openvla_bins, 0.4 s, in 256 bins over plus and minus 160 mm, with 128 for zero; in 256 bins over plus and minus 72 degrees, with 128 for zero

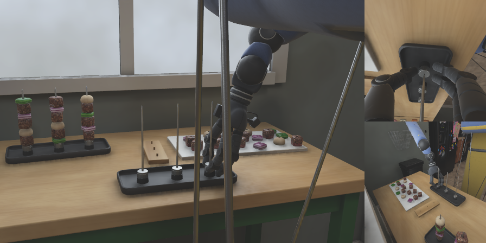R 78 111 1032, -37 92 14, 30 26 -92, 34, tips 0 -29 177, 15 27 178, -15 27 178. Camera 414, 2 -97 -26

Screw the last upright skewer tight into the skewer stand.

126 128 129 130 46 106 58 128 128 128 128 128 128 128 128 128
